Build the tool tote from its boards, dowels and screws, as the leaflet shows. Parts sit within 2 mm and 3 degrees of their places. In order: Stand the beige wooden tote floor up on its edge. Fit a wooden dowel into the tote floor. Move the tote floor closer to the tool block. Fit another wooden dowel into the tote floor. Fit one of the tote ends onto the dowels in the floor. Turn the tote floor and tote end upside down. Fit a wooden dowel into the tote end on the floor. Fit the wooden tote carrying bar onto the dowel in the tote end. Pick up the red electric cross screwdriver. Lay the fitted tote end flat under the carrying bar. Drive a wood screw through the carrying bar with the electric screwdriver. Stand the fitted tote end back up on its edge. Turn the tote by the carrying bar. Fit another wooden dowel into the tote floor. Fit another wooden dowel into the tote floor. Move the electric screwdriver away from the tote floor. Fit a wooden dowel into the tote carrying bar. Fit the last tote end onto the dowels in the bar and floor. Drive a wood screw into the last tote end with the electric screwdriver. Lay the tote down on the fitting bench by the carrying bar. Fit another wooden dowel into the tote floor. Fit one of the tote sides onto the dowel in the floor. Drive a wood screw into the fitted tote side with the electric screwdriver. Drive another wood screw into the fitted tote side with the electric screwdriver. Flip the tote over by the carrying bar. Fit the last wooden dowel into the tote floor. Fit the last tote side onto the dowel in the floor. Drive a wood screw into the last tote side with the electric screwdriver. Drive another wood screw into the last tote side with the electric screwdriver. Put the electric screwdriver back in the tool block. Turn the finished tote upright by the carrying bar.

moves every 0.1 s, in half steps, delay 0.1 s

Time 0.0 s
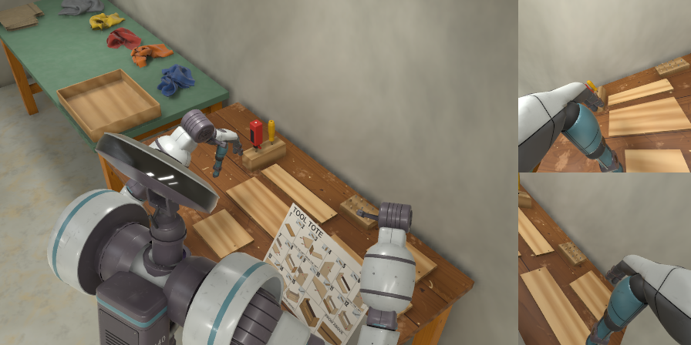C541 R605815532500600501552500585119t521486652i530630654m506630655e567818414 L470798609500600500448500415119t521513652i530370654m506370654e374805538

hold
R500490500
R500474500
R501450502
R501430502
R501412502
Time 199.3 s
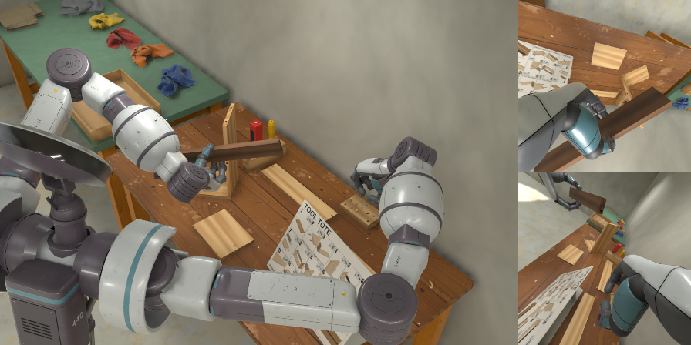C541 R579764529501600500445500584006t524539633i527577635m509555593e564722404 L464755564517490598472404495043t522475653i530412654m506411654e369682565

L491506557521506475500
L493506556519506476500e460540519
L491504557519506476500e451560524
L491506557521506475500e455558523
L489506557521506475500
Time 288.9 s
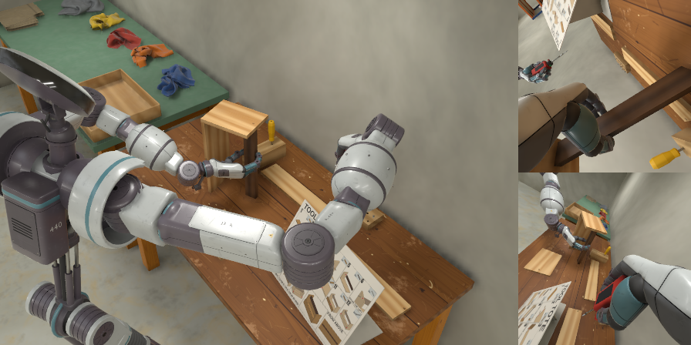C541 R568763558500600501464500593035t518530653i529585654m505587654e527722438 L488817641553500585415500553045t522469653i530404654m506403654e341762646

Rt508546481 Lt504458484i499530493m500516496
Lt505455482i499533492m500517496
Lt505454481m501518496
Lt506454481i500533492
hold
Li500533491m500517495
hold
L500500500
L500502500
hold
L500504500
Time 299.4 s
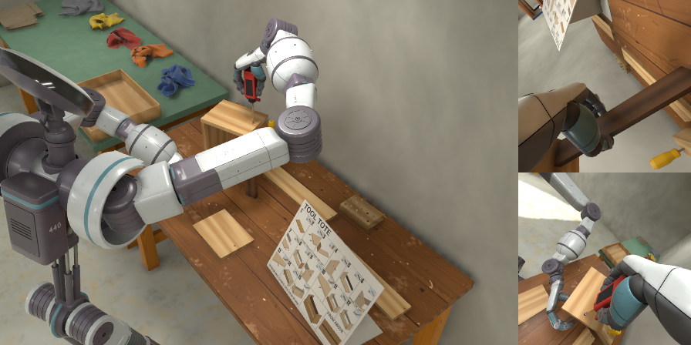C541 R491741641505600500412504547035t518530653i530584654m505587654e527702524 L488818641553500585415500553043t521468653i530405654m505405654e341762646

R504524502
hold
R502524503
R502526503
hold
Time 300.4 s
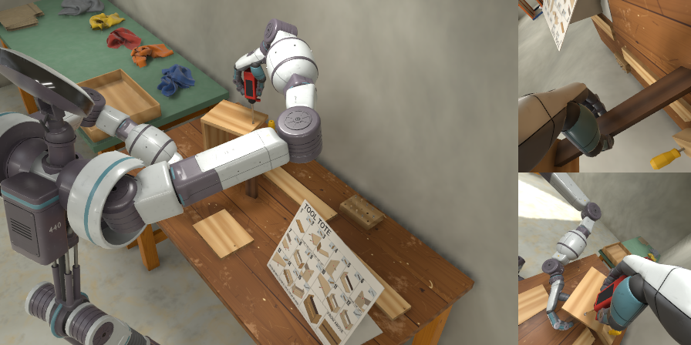C541 R491741641505600500412504547035t517530652i530584654m505587654e527703524 L488818641553500585415500553043t522468653i530405654m506405654e341762646

hold
hold
hold
hold
R504524502
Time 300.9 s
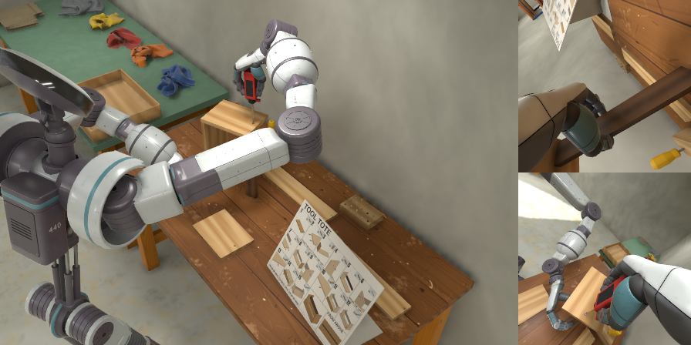C541 R491742641505600500412504547035t516530652i530584654m505587654e527703524 L488818641553500585415500553043t522468653i530405654m506405654e341762646

R504526502
hold
hold
hold
hold
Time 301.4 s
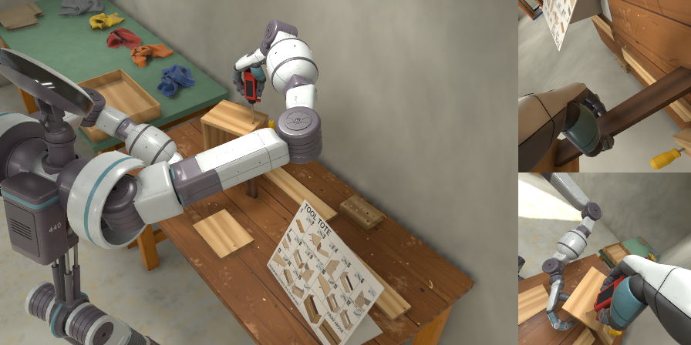C541 R491742641505600500412504547035t516530652i530584654m505587654e527703524 L488818641553500585415500553043t522468653i530405654m506405654e341762646

hold
hold
hold
hold
R504524502
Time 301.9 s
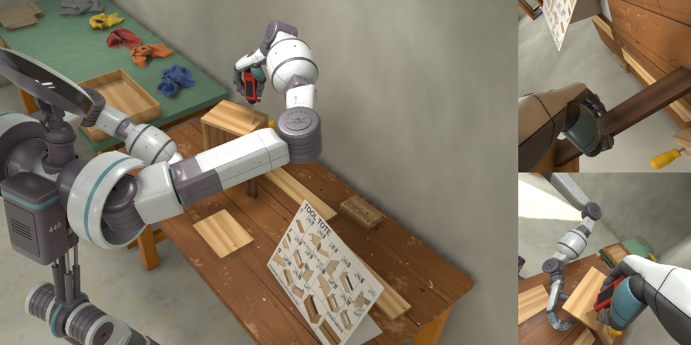C541 R491742641505600500412504547035t515530652i530584654m505588654e527703524 L488818641553500585415500553043t522468653i530405654m506405654e341762646

hold
R504526502
hold
hold
hold
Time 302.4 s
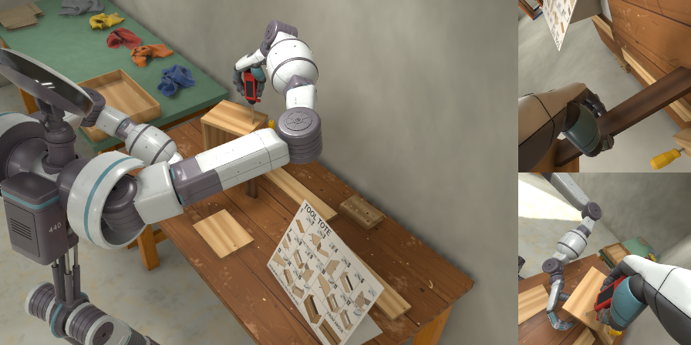C541 R491742641505600500412504547035t515530652i530584654m505588654e527703524 L488818641553500585415500553043t522468653i530405654m506405654e341762646

hold
hold
hold
hold
R504526502
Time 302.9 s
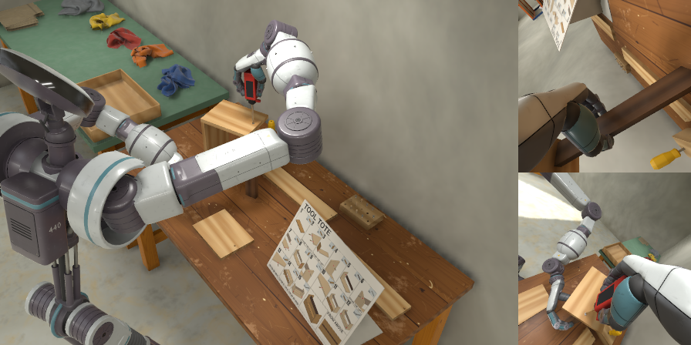C541 R491742641505600500412504547035t515530652i530584654m505588654e527703524 L488818641553500585415500553043t522468653i530405654m506405654e341762646

hold
hold
hold
hold
hold
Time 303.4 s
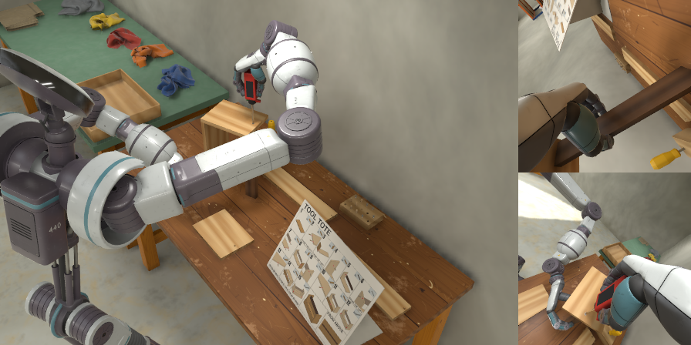C541 R491743640505600500412504547035t514530652i530584654m505588654e527703523 L488818641553500585415500553043t522468653i530405654m506405654e341762646

hold
hold
R505526504
hold
Rt512547481m501481493
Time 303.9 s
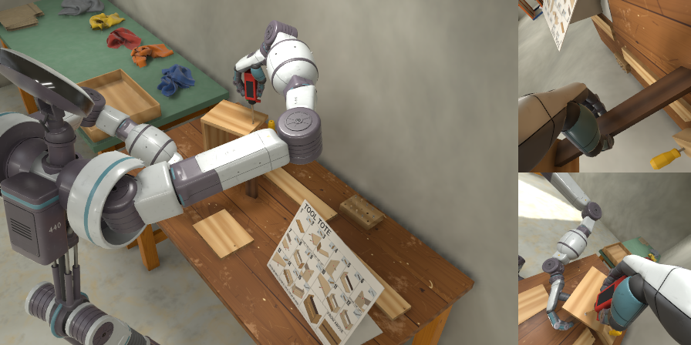C541 R491743641504600500412504547035t514530652i530583654m505588655e527704524 L488818641553500585415500553043t522468653i530405654m506405654e341762646

hold
hold
R504524502
hold
R504524502
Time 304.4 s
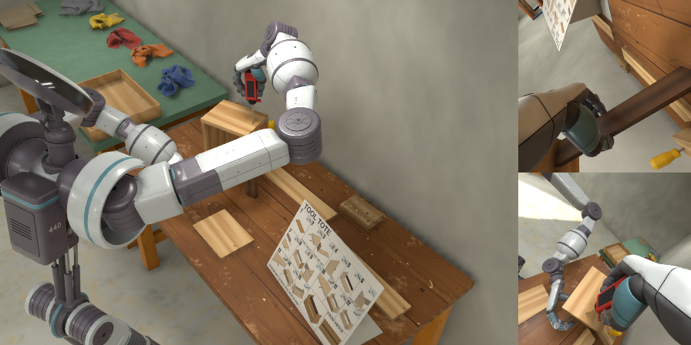C541 R491743641504600500412504547035t510530651i530582653m506589654e527704524 L488818641553500585415500553043t522468653i530405654m506405654e341762646

hold
R504526502
hold
hold
hold
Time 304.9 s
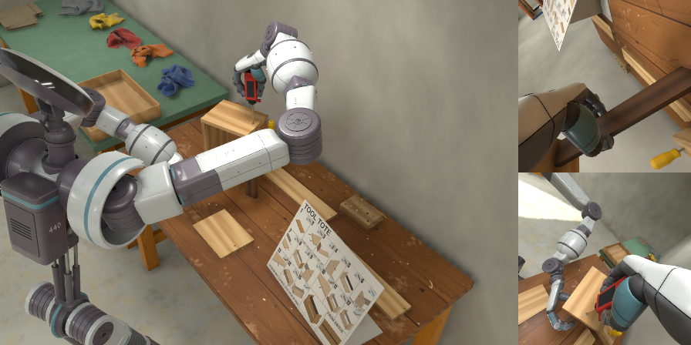C541 R490743641504600500412504547034t509530651i530582653m507589654e527704524 L487818641553500585415500553043t522468653i530405654m506405654e341762646

hold
hold
hold
hold
hold
